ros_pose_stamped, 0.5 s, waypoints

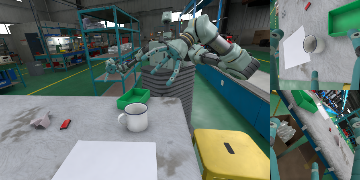R 488 -105 935, 35 92 -16, 90 -29 33, 142, tips 0 -82 147, 71 41 147, -71 41 147. L 504 398 1040, 75 -25 -62, -52 -80 -30, 137, tips 0 78 148, 66 -38 149, -66 -38 149. Camera 848 782 1169, -49 -79 -37, -83 55 -8
right_pose: {position: {x: 0.4879, y: -0.1048, z: 0.9353}, orientation: {x: -0.546, y: -0.532, z: -0.587, w: 0.273}}
right_gripper: {position: 0.1421}
right_thumb: {thumb_x: 0.0000, thumb_y: -0.0818, thumb_z: 0.1467}
right_index: {index_x: 0.0707, index_y: 0.0407, index_z: 0.1467}
right_middle: {middle_x: -0.0707, middle_y: 0.0407, middle_z: 0.1467}
left_pose: {position: {x: 0.5044, y: 0.3979, z: 1.0404}, orientation: {x: -0.843, y: 0.314, z: -0.437, w: 0.015}}
left_gripper: {position: 0.1374}
left_thumb: {thumb_x: 0.0000, thumb_y: 0.0778, thumb_z: 0.1479}
left_index: {index_x: 0.0658, index_y: -0.0381, index_z: 0.1486}
left_middle: {middle_x: -0.0659, middle_y: -0.0384, middle_z: 0.1485}

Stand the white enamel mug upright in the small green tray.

right_pose: {position: {x: 0.4873, y: -0.1049, z: 0.9357}, orientation: {x: -0.545, y: -0.532, z: -0.588, w: 0.273}}
left_pose: {position: {x: 0.6157, y: 0.4283, z: 1.0056}, orientation: {x: -0.814, y: 0.397, z: -0.423, w: 0.022}}
left_gripper: {position: 0.1339}
left_thumb: {thumb_x: 0.0000, thumb_y: 0.0781, thumb_z: 0.1472}
left_index: {index_x: 0.0678, index_y: -0.0397, index_z: 0.1469}
left_middle: {middle_x: -0.0684, middle_y: -0.0394, middle_z: 0.1469}
